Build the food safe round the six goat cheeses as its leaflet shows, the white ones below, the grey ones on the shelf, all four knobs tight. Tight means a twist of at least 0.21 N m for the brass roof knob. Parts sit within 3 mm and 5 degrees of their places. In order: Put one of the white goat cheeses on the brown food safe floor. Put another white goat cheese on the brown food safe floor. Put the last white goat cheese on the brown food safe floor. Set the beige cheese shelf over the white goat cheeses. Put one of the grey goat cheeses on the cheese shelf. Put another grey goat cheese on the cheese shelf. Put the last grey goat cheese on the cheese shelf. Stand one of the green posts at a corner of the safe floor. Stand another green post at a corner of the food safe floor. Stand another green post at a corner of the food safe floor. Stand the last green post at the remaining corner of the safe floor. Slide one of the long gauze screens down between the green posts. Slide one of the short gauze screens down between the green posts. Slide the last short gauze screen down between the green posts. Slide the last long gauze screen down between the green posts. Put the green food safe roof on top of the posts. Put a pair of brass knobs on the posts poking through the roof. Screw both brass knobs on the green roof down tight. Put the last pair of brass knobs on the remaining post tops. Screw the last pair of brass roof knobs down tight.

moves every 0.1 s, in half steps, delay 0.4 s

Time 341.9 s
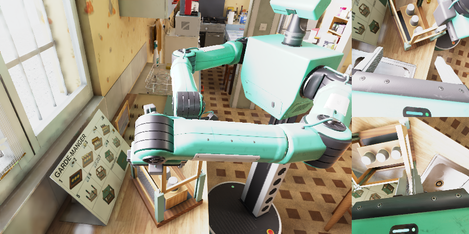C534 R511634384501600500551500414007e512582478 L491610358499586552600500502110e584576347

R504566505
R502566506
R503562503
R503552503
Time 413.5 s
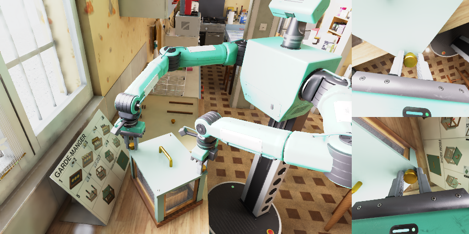C534 R460658424500600500402500520027e496589510 L530658397499600500561501579026e598581337

R501498502500494500500 L501498502500494500500
R501498502500470500500 L501498502500470500500
R503498503500442500500 L501498502500440500500
R503498503500412500500 L501498502500410500500
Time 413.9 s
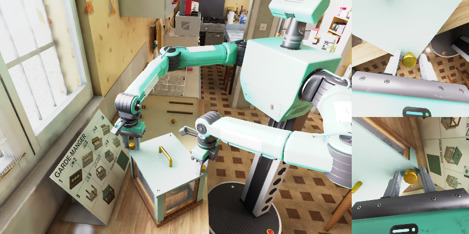C534 R460658424500600500402500520040e496589510 L530658397498600499561502579039e598581337

R503498503499392498500 L503498503500392500500e494502502
R503498503499384498500 L503498503500382500500
R501498504498382501500 L503500503501380502500e497498503
R503500503498382501500 L503500503501380502500
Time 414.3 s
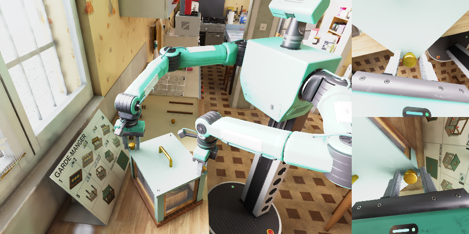C534 R460658424500600500400500491040e497590510 L530658397498600499535501594039e598581337

R501496502500380500500 L501496502501378502500
R501494502500380500500 L501496502500380500500
R503498503500380500500 L501500502500380500500e494504502
R503500503500382500500 L501498502500380500500
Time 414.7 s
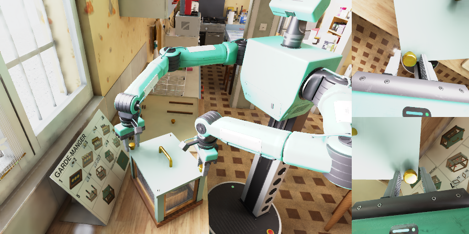C534 R460658424501600500432500426040e496590510 L530659397499600499462501593039e598581337

R503500503500380500500 L503498503501378502500
R503500503499382498500 L503500503501380502500e498500501
R503498503499382498500 L501498502500380500500
R501498504500382500500 L500496503500380500500
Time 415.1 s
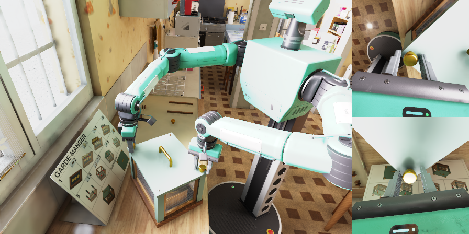C534 R460658424500600500524500403040e497591510 L530658397499600499402499518039e598582337

R501498504500380500500 L501498504498380501500
R501496502499380498500 L503500503498380501500e494502502
R503498500499380498500 L503498503500378500500
R503498500498380501500 L501498502501378502500
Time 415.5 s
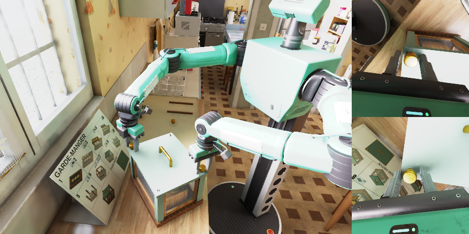C534 R460658424501600500584500446040e497592510 L530659397499600499417499445039e598581337

R503500503500380500500 L503500500501378502500e500504503
R501496504500382500500 L501498502500380500500
R503496503499382498500 L501496504500380500500
R501494502499380498500 L501496504500378500500
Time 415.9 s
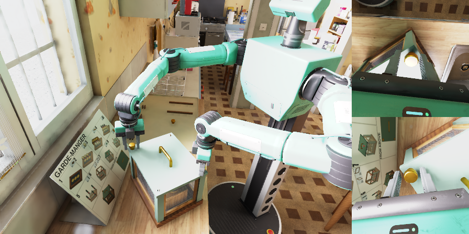C534 R460658424500600501591500540040e497592510 L530658397499600499501499400039e598583337

R503500503500384500500 L504500502500382500500e496498501
R503500503500402500500 L503498500500400500500
R503498503500422500461 L501498502498422501461
R503502503500456500500 L503500503500456500500
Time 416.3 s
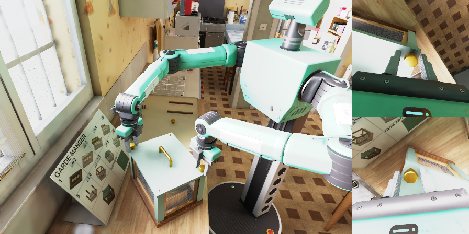C534 R460658424500600500538500592040e496593511 L530658397499600500570500429039e599582337

R501496502500484500500 L500498503500484500500
hold
R503496503500504500500 L503498503500504500500
R503496503500528500500 L503498503500528500500
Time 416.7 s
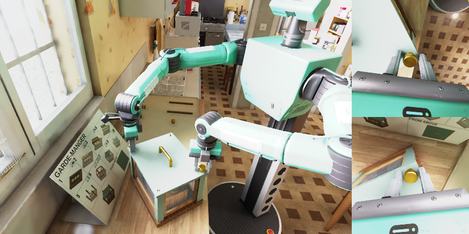C534 R460658424500600500464500593027e497592511 L530659397499600499600501499027e599582337

R503498503500558500500 L503498503500558500500
R503498503501586502500 L503498503500588500500
R503498503501606502500 L503498503500608500500e497496503
R503498503501614502500e504500492 L501498502500616500500
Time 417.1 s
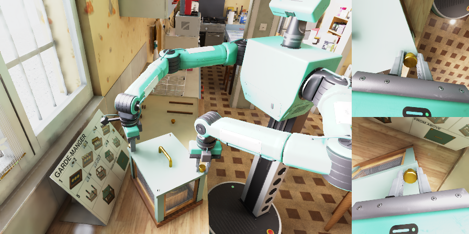C534 R460658424500600500462500592027e497592511 L530659397499600499600501501026e598582337

R503498503500614500500 L501498502500618500500
R503498503500614500500 L500498503500618500500
R503498503501616502500 L503498503500618500500
R503498503500616500500 L503498503500620500500
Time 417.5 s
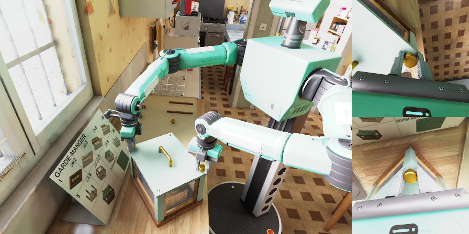C534 R460658424500600500529500596027e496593511 L530659397499600499577500437026e598582337

R503498503500616500500 L503498503500620500500e497498503
R503498503500618500500 L501498504500620500500
R503498503500616500500 L501498504500618500500
R501498502500616500500 L501498504500618500500
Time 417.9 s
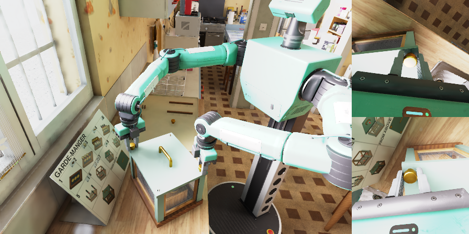C534 R460658424500600500590500543027e496592510 L530659397499600499503499400026e598582337

R501498502500614500500 L502498506500618500500e494498502
R501498502500600500500 L502498506500602500500
R504498505500578500500 L502498506500580500500
R504498505501546502500 L504498505500548500500
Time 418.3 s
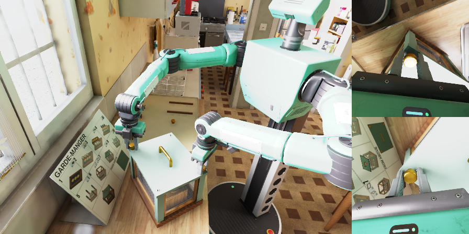C534 R460658424500600500592500461027e496592511 L530659397499600499426499433026e599582337

L504498502
R503498503
hold
R503498503500502500500 L504498502499504498500
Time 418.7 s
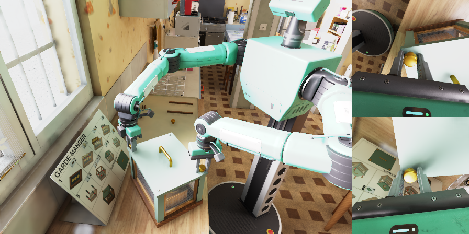C534 R460658424501600500554500416028e497591510 L529659397499600499401499487027e598582337

L504498502499524498500
L504498502500542500500
L504498502500534500500
hold
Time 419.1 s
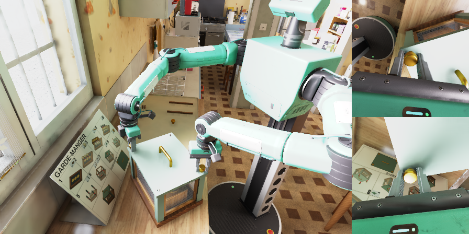C534 R460658424500600500549500413027e497591510 L529659397499600500400499495026e598582337

hold
hold
R503498503500502500514 L503498503500502500514
R503498503500502500513 L503498503500502500513
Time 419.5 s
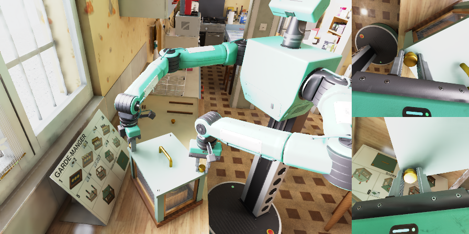C534 R460658424500600500548500413027e497591510 L530659397499600499401499514027e599582337

hold
L503498503
hold
hold
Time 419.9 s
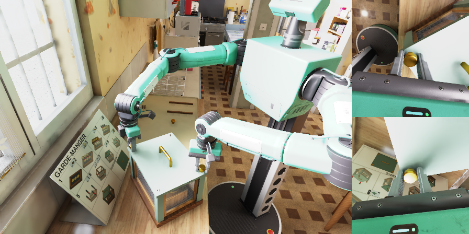C534 R460658424501600500548500412039e497591510 L530659397499600499401499516030e598582337

R503494503 L501494502
R503486503 L501486502
R501470502 L503474503
R501450502 L503460503
R503436503 L501456502
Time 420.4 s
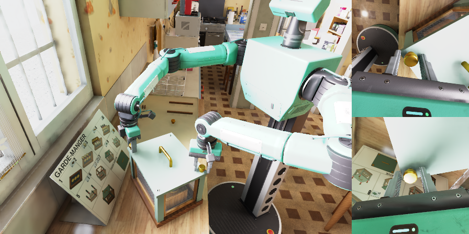C534 R460658424501600501548500412040e497591510 L530658397499600499401499517039e598582337

R503428503 L501462502
R503434503 L501476502
R501450502
R501470502
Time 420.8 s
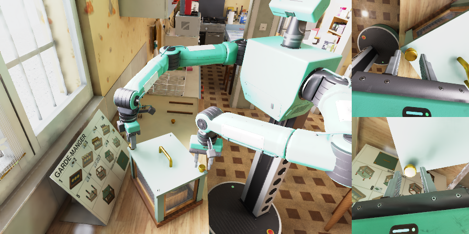C534 R460649424500600500548500412040e496587511 L530652397499600499401499517039e600579337

R503486500 L501498504
hold
R503498503
hold
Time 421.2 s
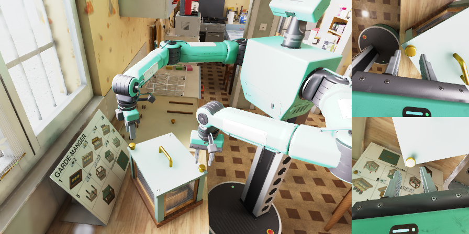C534 R460639424500600501548500412040e496582511 L530649397499600499401499516039e600578337

hold
B500499500
B496493500
B490482500
B484469500
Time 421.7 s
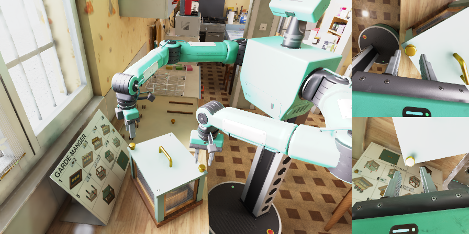C534 R460638424501600501548500412040e496581511 L530649397499600499401499516039e600578337

B479458499
B474451499
B472447499
B472447499
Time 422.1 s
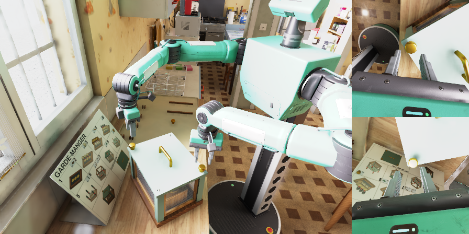C534 R460639431500600501548501412040e497581519 L530649403499600500401499516039e600578345

B474450499
B477457499
B483467499
B489479499
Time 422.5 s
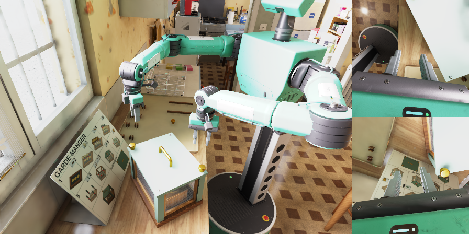C534 R461638455501600500547500412040e497581538 L531648428499600499401499517039e600577363

hold
hold
hold
hold
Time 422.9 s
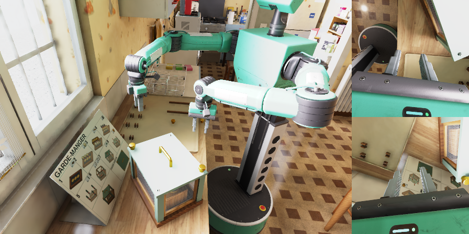C534 R461638475501600500547500412040e499581560 L531648448499600499401499517039e601578386

hold
hold
hold
hold
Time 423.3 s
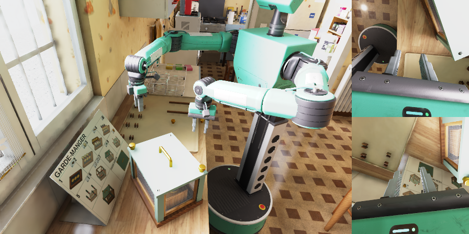C534 R461639473501600501547501412040e499581560 L531649446499600500401499517039e601578386

hold
L502500499
L503498503500500500507
L506500513500496500500
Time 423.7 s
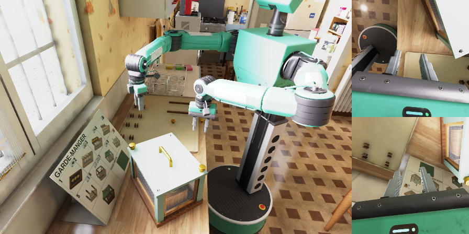C534 R461638475500600500547500412040e499581561 L531648447499600499401499517039e601578386

L510506528500488500500
L515516550500478500500
L521526573500468500500
L528534594500458500500
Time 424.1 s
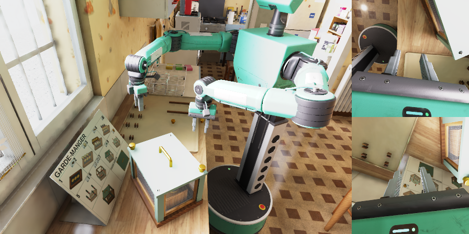C534 R462638474501600501547500412040e499581560 L532649447499600499401499516046e601578386

L535540611500448500500
L538544622500444500500
L538546622500442500500e421532562
L538546622500442500500e422534569
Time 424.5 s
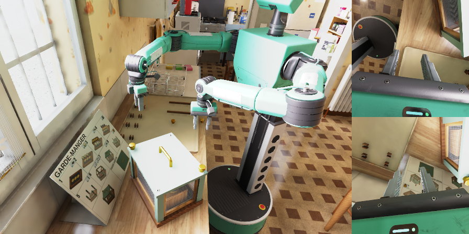C534 R461638474501600501547500412040e499581560 L535653458499600499400499498046e596579388

L538544622500444500500
L538544622500444500500
L537544620500442500500
L537544617500444500500
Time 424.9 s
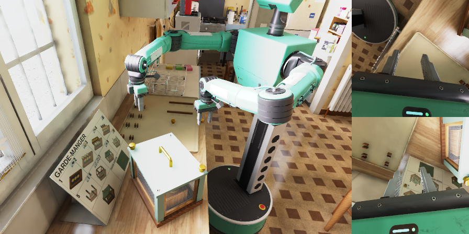C534 R461638474501600501547500412040e499581560 L542663483499600499409499459046e581585399

L539546620503444500500
L539546620501442502500
L538544619500442500500
L535540609500448500500
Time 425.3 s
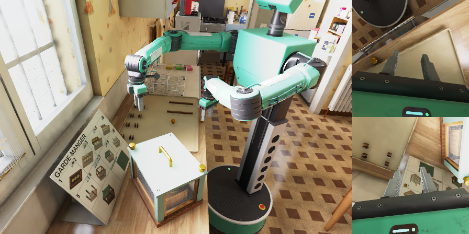C534 R461638474501600500547500412040e499581560 L551674511500600499437499423046e563599422

L531536594500456500500
L524526571501466502500
L518516547501476502500
L509508524501488502500
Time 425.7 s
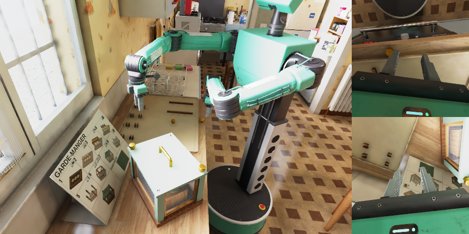C534 R461638474501600500547500412040e499581560 L557683533500600499468499405046e556610440

hold
hold
L503498497500500500500
L503498500e503492497
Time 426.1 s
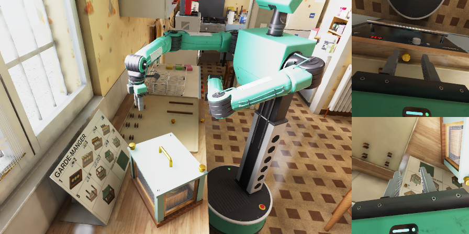C534 R461638475501600500547500412040e499581560 L561688547500600499490499400046e555619455

L494500502
L483504501
L468512503
L454518504
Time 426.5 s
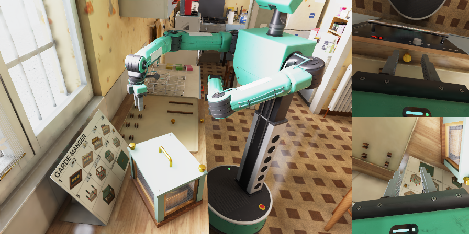C534 R461638474501600500547500412040e499581560 L561688547500600500491500400046e555620456

L457530504
L473542502
L487548500
L497548500
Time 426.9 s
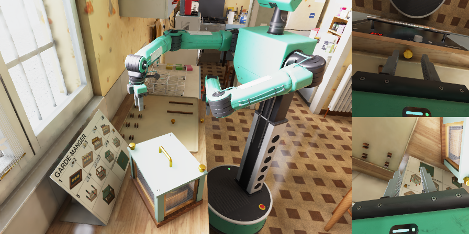C534 R461638475501600500547500412040e499581560 L556690548500600500491500400046e555619457

L503544500
L503538500
L504528499
L503516497
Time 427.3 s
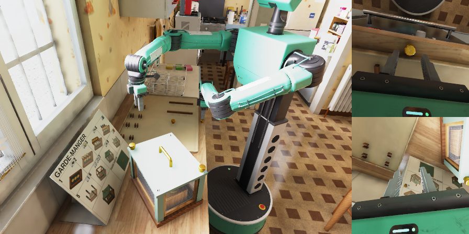C534 R461638475501600500547500412040e499580560 L550700549500600499491499400046e557624459

L502506499
hold
hold
L503498500502500499460
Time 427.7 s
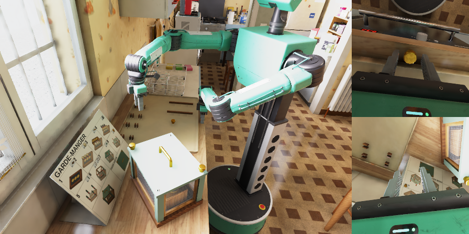C534 R461638475501600500547500412040e499580560 L550707549500600500491500400046e558627460

L503498500502498499460
L503500497500498500466
hold
hold
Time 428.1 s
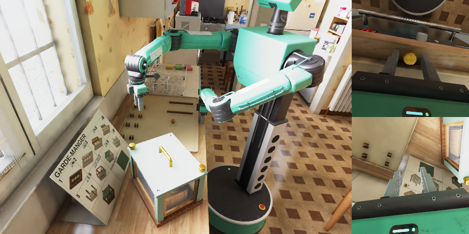C534 R461638475501600500547500412040e499580560 L550707549500600500491500400045e558627460

L503494500
L503488500
L503474500
L502462499
L502452499
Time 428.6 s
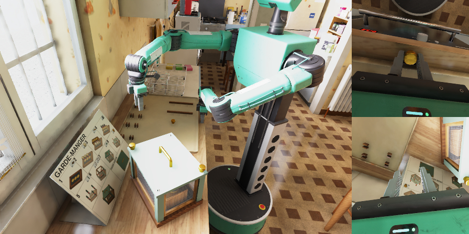C534 R461638475501600500547500412040e499580560 L550707549500600500492500400026e558628459

L502446499
L503452500
L503464500
L503478500
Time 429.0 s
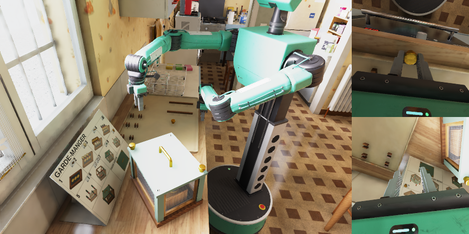C534 R461638475501600500547500412040e499581560 L550702549500600500492500400026e557625459

hold
hold
R509504511500490500507 L506492485
R515514524500478500500 L511482470
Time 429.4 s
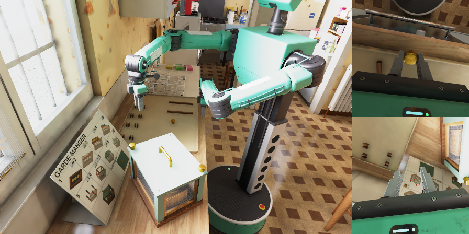C534 R461638475501600500547500412040e499580560 L550693549500600500492500400026e556621458

R523528543500460500500 L518470449
R531540563500442500500 L523460430
R538552580500426500500 L527450410e516460406
R543560594499416498500 L530440395e525450392
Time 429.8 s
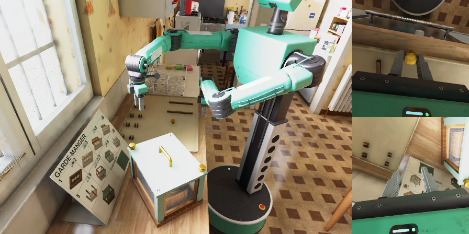C534 R462639476501600500551500414047e498581561 L551691547500600500492500400026e555620457

R546562597499412498500 L525436389e534446387
R546562597500410500500 L518436390e542444390
R545562595500410500500 L505434390
R545562595502410499500 L494434389
